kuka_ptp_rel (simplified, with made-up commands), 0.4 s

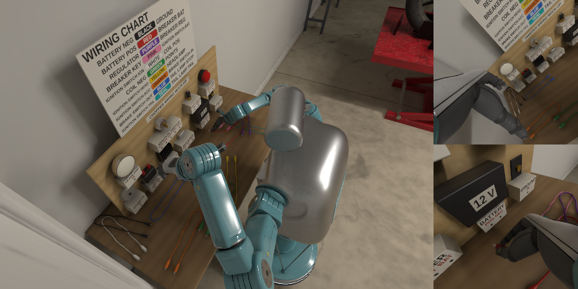R joints 69 50 -70 119 -144 81 -30, 562 -185 872, 44 57 -69, 42 -81 -41, 1, tips 17 34 125, 16 56 126, 7 45 63. L joints 33 124 32 107 125 -93 32, 329 341 1283, 0 0 -100, -100 0 0, 96, tips 15 12 123, 21 -106 124, 4 -106 125. Torso joints 231. Base. Camera 13 601 1927, 35 -52 -78, -87 -49 -6

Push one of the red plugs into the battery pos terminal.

R: PTP_REL {A1 0.10, A2 -4.07, A3 2.34, A4 -4.67, A5 2.25, A6 6.04, A7 8.72}
R: GRIP(0.2)
